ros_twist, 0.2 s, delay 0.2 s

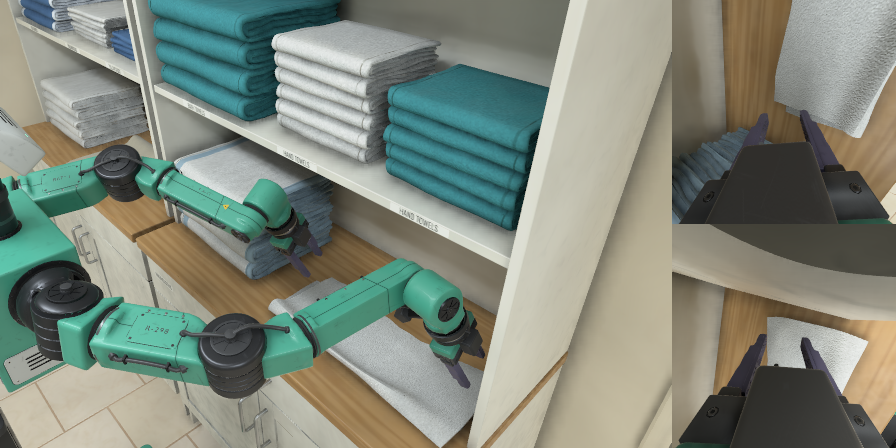R 578 -575 93, 45 -14 -88, -89 -16 -42, 50. L 574 -152 95, 46 -3 -89, -86 -25 -44, 46. Camera -37 -865 810, 58 60 -55, 72 -69 0

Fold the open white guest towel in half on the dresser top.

right_twist: {linear: {x: 0.030, y: 0.008, z: -0.027}, angular: {x: -0.66, y: 0.00, z: 0.70}}
right_gripper: {position: 0.047}
left_twist: {linear: {x: 0.026, y: -0.010, z: -0.026}, angular: {x: -0.67, y: -0.06, z: 0.83}}
left_gripper: {position: 0.045}
